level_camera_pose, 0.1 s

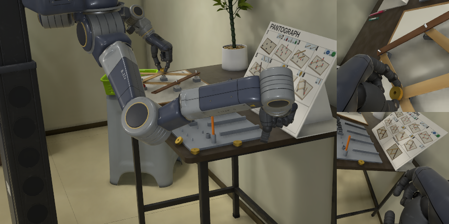R 203 495 1233, -8 95 30, 33 -26 91, 16, tips 18 25 107, 17 68 108, 6 43 74, -10 40 66, -22 39 60. L -57 562 2164, 0 100 0, -93 0 36, 6, tips 7 -32 125, 24 -63 126, 6 -44 69, -10 -41 62, -22 -41 56. Base. Camera 629, -2 33 94, 100 6 0
R551624558492595530533474591016t500500500i500500500m500500500r500500500l500500500 L486640791500600500407500536006t500500500i500500500m500500500r500500500l500500500 B500500500

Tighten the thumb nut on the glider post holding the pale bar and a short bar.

Rr500500499l500501500 L486641791500600500407500536000t500486498i501513497
